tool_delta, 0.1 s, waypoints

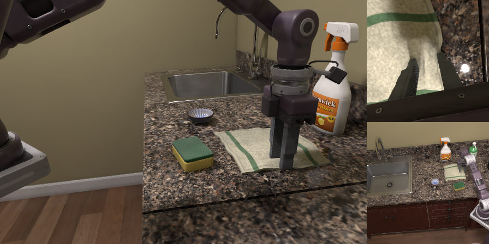R 191 273 441, 0 100 0, 14 0 -99, 32. Camera 289, -2 38 92, 100 5 0

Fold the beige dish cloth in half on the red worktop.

R499496504500500498494
